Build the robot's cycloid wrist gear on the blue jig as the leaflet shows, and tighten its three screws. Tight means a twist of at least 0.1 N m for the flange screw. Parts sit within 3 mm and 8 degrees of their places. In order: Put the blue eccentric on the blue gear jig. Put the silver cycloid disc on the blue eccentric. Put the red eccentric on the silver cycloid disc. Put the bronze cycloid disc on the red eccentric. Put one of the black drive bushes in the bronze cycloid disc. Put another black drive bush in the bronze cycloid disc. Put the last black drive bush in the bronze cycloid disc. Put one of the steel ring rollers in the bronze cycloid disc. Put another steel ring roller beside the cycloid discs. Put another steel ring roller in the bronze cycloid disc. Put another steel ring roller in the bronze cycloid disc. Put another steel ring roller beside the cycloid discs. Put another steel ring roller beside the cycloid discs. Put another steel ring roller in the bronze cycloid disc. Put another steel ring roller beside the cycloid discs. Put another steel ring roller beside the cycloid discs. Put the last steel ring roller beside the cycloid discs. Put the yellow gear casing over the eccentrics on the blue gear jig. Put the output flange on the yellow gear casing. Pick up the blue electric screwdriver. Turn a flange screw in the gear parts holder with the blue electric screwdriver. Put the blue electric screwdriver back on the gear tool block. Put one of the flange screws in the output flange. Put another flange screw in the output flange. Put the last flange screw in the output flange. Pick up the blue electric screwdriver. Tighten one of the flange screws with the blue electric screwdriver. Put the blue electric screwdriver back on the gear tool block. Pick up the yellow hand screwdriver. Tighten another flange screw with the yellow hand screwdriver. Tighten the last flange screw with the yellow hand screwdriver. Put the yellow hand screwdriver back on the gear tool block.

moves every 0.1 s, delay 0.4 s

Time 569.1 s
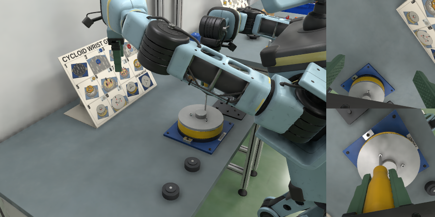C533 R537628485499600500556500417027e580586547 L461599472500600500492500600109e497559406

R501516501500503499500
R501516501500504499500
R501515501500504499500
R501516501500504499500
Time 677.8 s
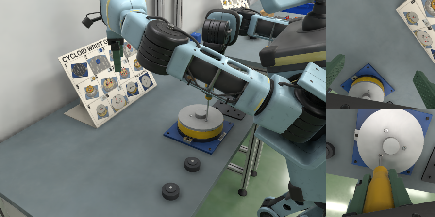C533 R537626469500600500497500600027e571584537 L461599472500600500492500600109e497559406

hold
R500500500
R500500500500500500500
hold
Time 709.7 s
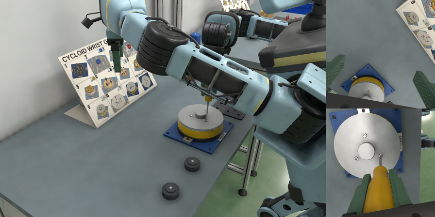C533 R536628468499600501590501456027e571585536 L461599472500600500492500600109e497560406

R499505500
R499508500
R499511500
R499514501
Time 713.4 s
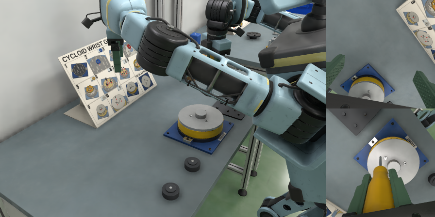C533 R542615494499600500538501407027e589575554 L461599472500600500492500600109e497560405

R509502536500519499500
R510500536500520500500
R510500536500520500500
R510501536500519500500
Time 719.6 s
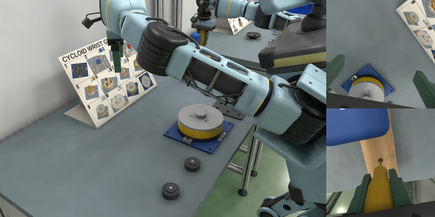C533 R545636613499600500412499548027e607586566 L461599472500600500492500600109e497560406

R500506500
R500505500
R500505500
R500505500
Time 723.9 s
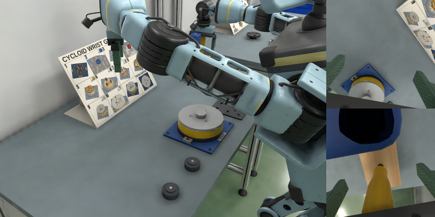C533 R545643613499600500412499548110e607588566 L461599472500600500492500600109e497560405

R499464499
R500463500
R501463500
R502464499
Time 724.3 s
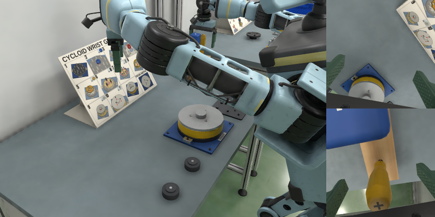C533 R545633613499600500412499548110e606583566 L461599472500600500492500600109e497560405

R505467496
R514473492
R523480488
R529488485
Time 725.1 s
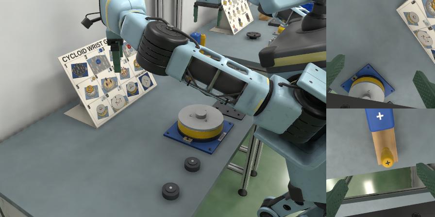C533 R552606609499600501412499548110e617572568 L461599472501600500492500600109e497560405

R513499492
R506500495
hold
R500500500
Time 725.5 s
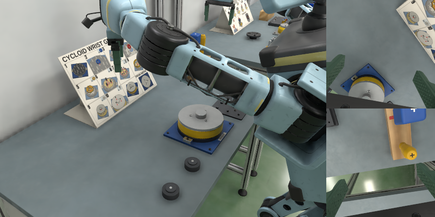C533 R564604602499600501412498548110e632574571 L461599472500600500492500600109e497560405

hold
hold
hold
hold
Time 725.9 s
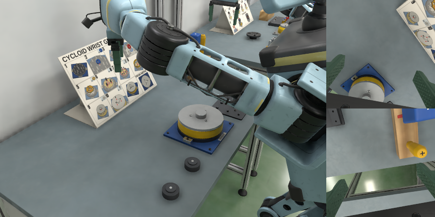C533 R567604601499600500412499548110e634575571 L461599472500600500492500600109e497560405

hold
hold
hold
hold
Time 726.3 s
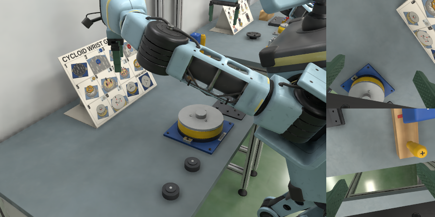C533 R567604601499600500412499548110e634575571 L461599472500600500492500600109e497560405

hold
hold
hold
hold
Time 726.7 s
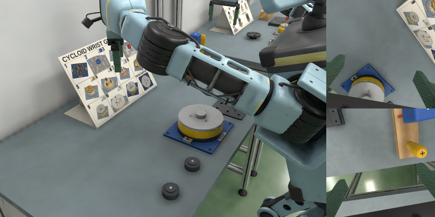C533 R567604601499600500412499548110e634575571 L461599472500600500492500600109e497560405

done
